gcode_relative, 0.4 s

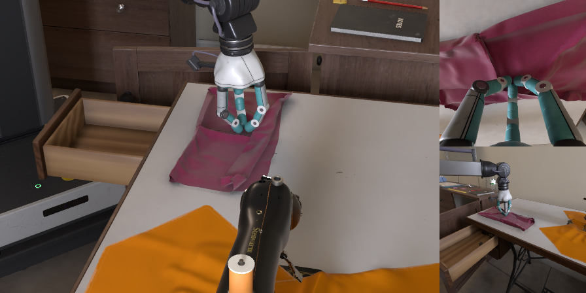R 960 146 780, 8 5 -100, -5 100 5, 5, tips 0 -10 147, 9 5 146, -9 5 146. Camera 1883 -502 1458, -71 46 -54, 54 84 0

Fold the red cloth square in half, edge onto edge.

G91 G1 X-0.1 Y0.2 Z-2.8 A0.0 B0.0 C0.0 S5.3
